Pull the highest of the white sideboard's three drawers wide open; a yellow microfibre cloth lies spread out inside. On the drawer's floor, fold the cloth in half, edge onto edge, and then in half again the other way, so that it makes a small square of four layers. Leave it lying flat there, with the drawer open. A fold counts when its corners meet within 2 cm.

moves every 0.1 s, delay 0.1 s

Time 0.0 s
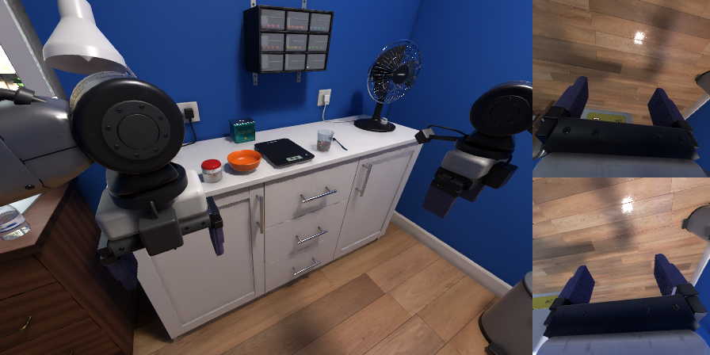C533 R590567332500600500590500543094e639537268 L470561297500600500590500544094e413528240 E474532

hold
R500498500 L500498500
R500493500e500493500 L500493500e500493500
R500487500e500486500 L500487500e500486500
R500481500e500481500 L500481500e500481500
R500476500e499478500 L500476500e501479500
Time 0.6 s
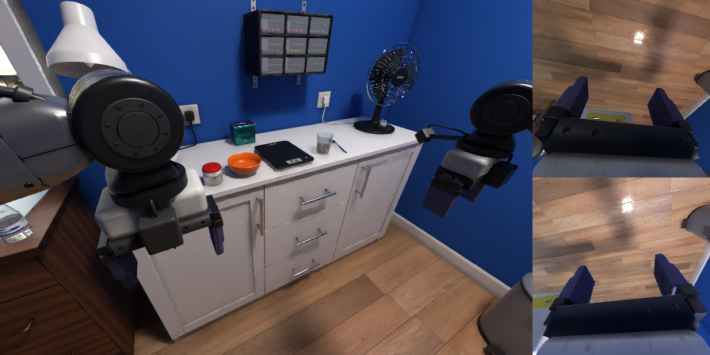C533 R590566332500600500590500543094e639537268 L470561297500600500590500544094e413529240 E474532

R500473500e499476500 L500474500e501477500
R500475500e499477500 L500476500e501477500
R500480500e500479500 L500480500e500479500
R500480500e500479500 L500479500e500480500
R500481500e500480500 L500480500e500480500
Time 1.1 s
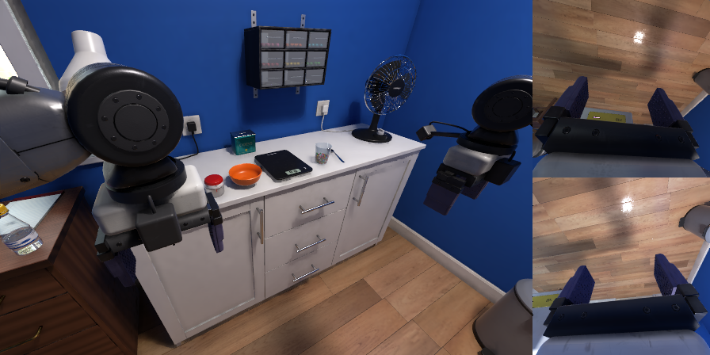C533 R590565332500600500590500543094e638537268 L470559296500600500590500544094e413529240 E474532

R500481500e500480500 L500481500e500480500
R500481500e500481500 L500481500e500480500
R500480500e500481500 L500481500e500480500
R500480500e500481500 L500480500e500481500
R500481500e500481500 L500481500e500481500
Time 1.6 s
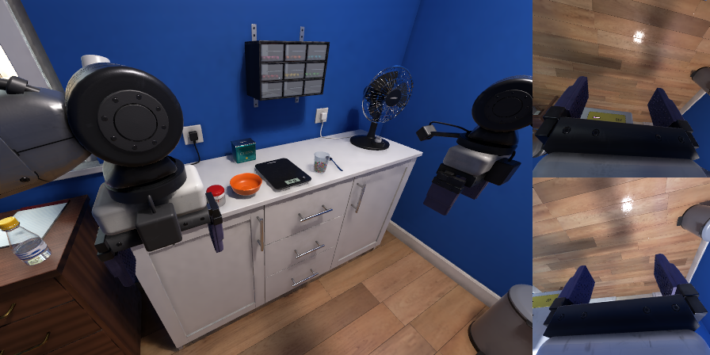C533 R590565332500600500590500543094e638537268 L470559296500600500590500544094e413528240 E474532

R500481500e500480500 L500481500e500481500
R500482500e500481500 L500482500e499481501
R500486500e502483501 L500486500e498482501
R500493500 L500493500e498489501
hold
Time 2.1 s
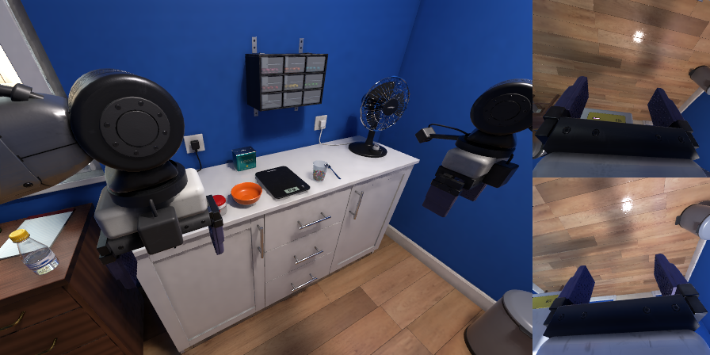C533 R590567332500600500590500543094e639537268 L471561296500600500590500544094e413529240 E474532

hold
hold
hold
hold
B500498499
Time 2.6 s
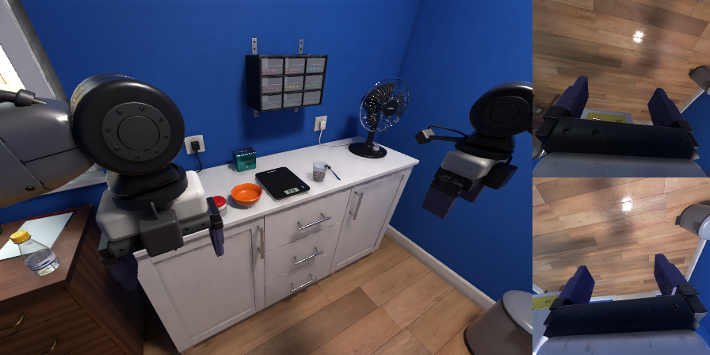C533 R590567332500600500590500543094e639537268 L470561296500600500590500544094e413528240 E474532

B500492495
B500483490
B500473486
B500465482
B501458477
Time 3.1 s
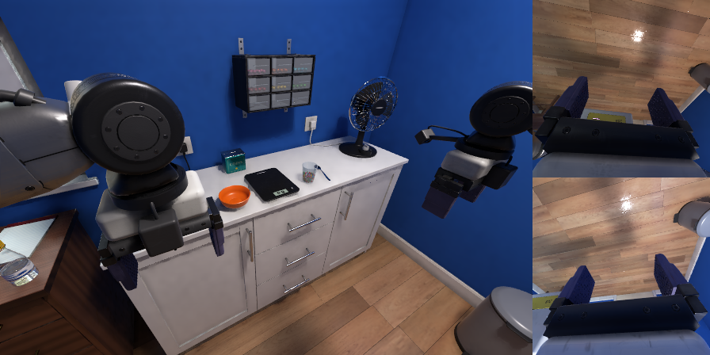C533 R590567331500600500590500543094e637537268 L470561296500600500590500544094e411528239 E474532

B502452473
B503446470
L501500501 B505440468
B507436466
B508433464
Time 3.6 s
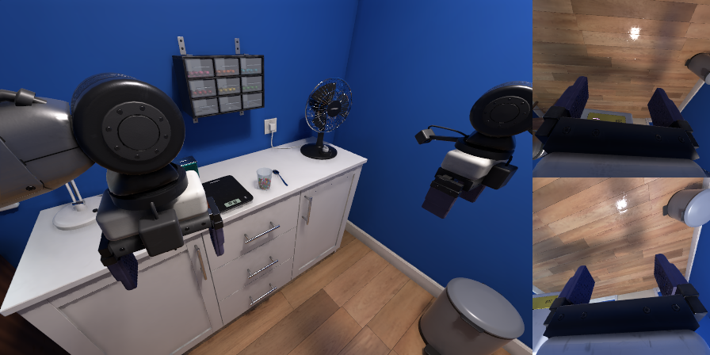C533 R590567331499600500590501543094e635537268 L470561297500600500590500544094e409528237 E474532

B510432462
B513432462
B515432463
B516434464
B517437465
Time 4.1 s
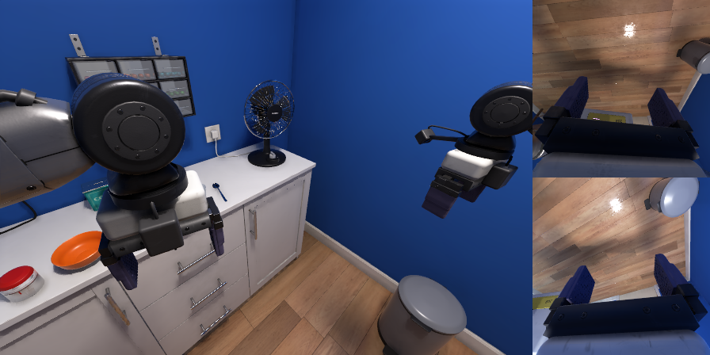C533 R590567332499600500590501543094e635537267 L470561297500600500590500544094e410528236 E474532

B518442466
B518447469
B517453472
B515459476
B513466480
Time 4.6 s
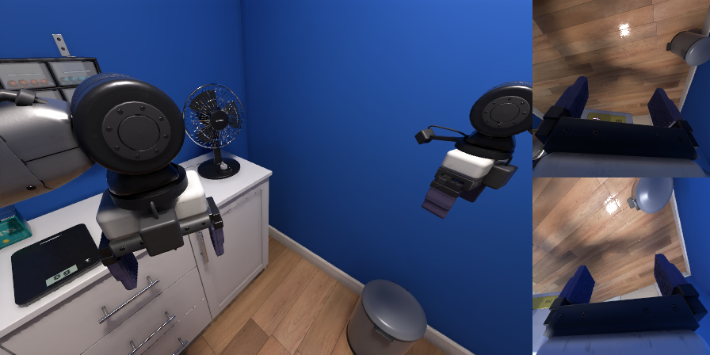C533 R590567332499600500590500543094e636537267 L470561297500600500590500544094e411528237 E474532

B512474485
B509482489
B504490494
hold
hold
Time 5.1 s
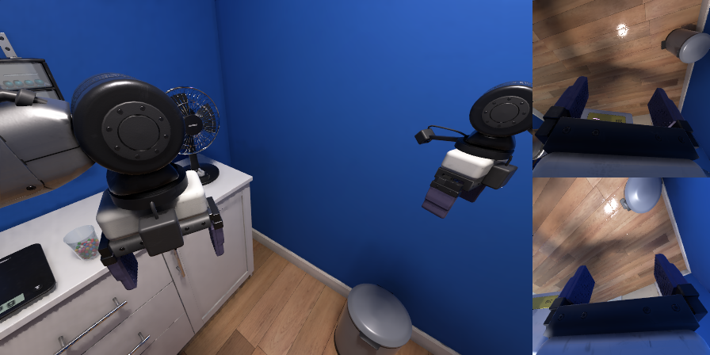C533 R590567332500600500590500543094e638537268 L470561297500600500590500544094e413528240 E474532

hold
hold
hold
hold
hold
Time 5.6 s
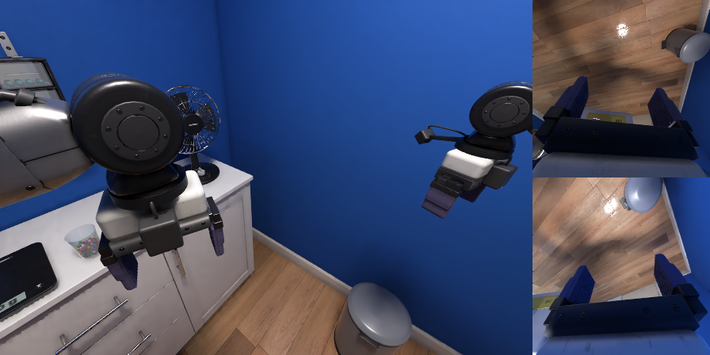C533 R590567332500600500590500543094e639537268 L470561297500600500590500544094e413528240 E474532

hold
E513507
E540520
E575536
E606551
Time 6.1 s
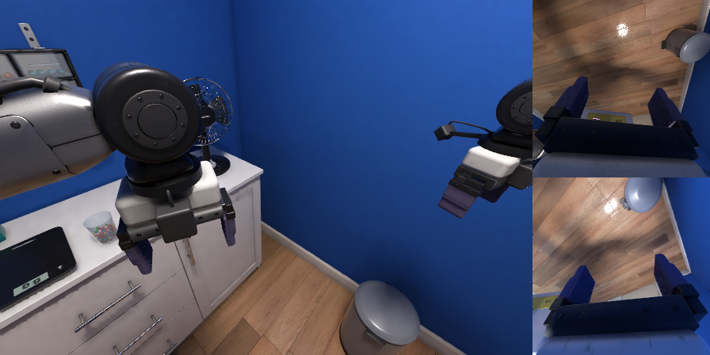C535 R599566323500600500594500535094e642536256 L476560299500600500593500536094e414528248 E479534

E624559
E625560
E609553
E579539
hold
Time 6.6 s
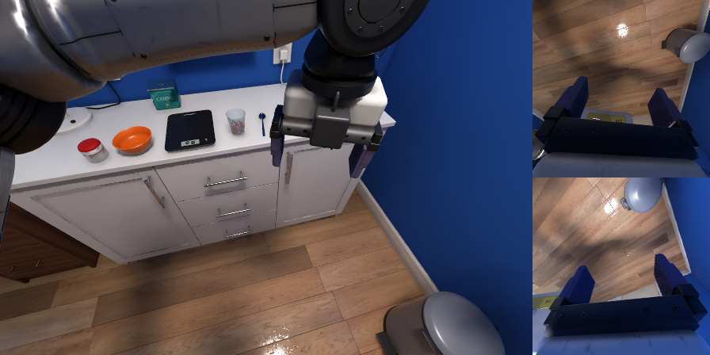C552 R634561251500600500597500475094e630530171 L520555302500600500597500475094e440522297 E514551

hold
hold
hold
hold
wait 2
L492516511505505504496
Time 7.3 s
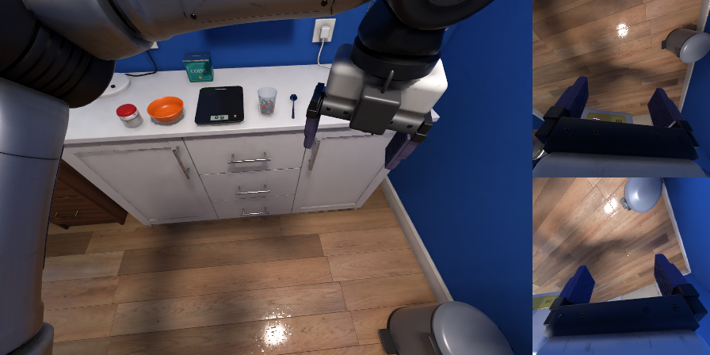C555 R635560238500600500593500464094e623529158 L528554300500600500594500465094e447521303 E520554

L485532522509509507493
L482539527511510508500
L482538527511511509489
L482538526511511509500e493509506
L483537526512511508494
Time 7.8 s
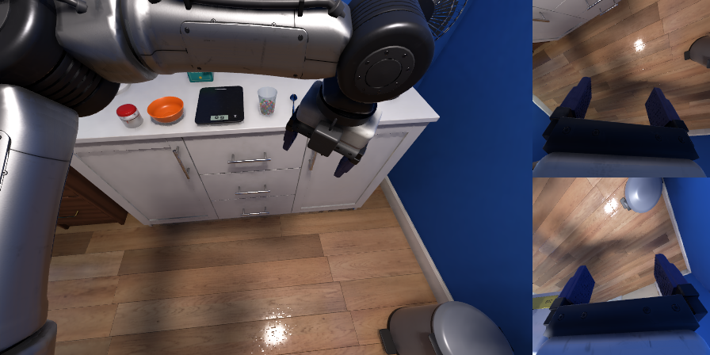C555 R635560238500600500593500464094e623529158 L519571312488598518585519451083e444527307 E520554

L483537527512511508500
L483537526511510509497
L483537526511510509500
L483537526511511508496
L483537526511511508500e496511505
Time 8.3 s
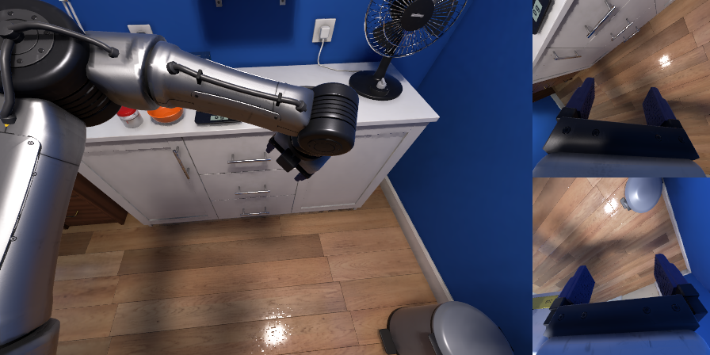C555 R635560238500600500593500464094e623529158 L510592327479589541569543442072e440533311 E520554

L484536526512511508496
L484536526512511509500
L484537526511510509497
L484537526511510508500
L484536526511511508496
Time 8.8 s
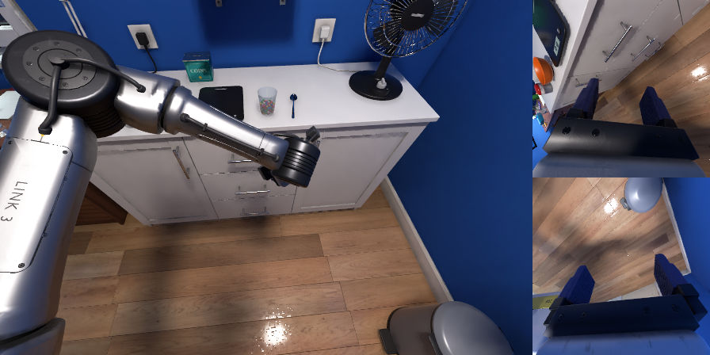C555 R635560238500600500593500464094e623529158 L501612341476574563548565442065e439541314 E520554

L484536526511511508500e493530509
L484536526512511508496e486542511
L484536526512511508500e484545509
L484536525512510508497e484546506
Re500501500 L485536525511510508500e480550504
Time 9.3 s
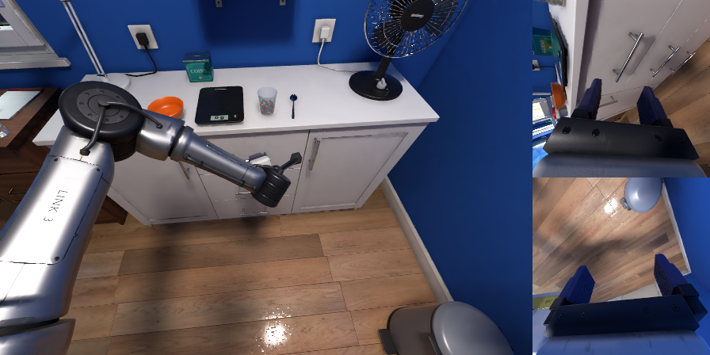C555 R635560238500600500593500464094e623529158 L493632355482555582525583450054e434559319 E520554

Re501500500 L485536526511511508496e479550501
L484536526512511509500e483545498
L485534524511510508500e486539496
L491521515507506505500e493522497
L497506505503502501500
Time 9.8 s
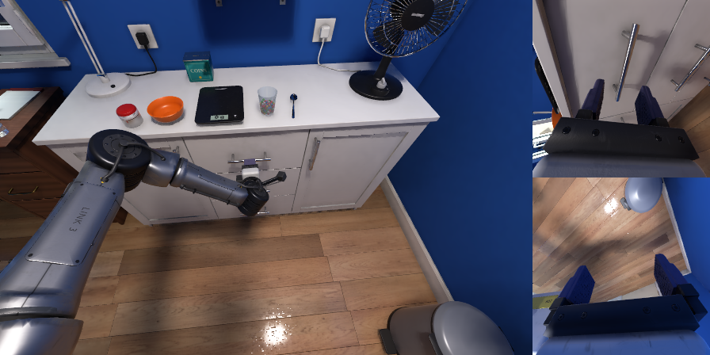C555 R635560238500600500593500464094e623530159 L485651368491536593503593465050e425583319 E520554

L501500501
hold
hold
hold
L499505514500500500497
